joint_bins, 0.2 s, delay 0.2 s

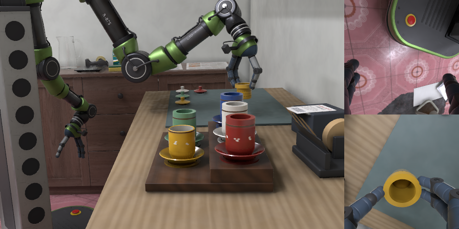R joints 46 21 105 -29 -95 -143, 406 -631 901, 0 0 -100, 6 100 0, 50, tips 0 -33 145, 12 33 146, -12 34 146. L joints 20 0 53 -4 -110 -6, 218 279 484, -28 -10 -95, -92 -23 30, 126, tips 0 75 145, 12 -74 147, -12 -74 147. Torso joints 549. Base. Camera -596 -1468 1114, 62 75 -23, 76 -65 -3

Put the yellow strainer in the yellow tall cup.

144 132 135 127 118 120 70 128 128 128 128 128 128 128 128 128 128 128 128 128 128 128 255 128 128 128 128 128 128 128 128 128 128 128 128 128
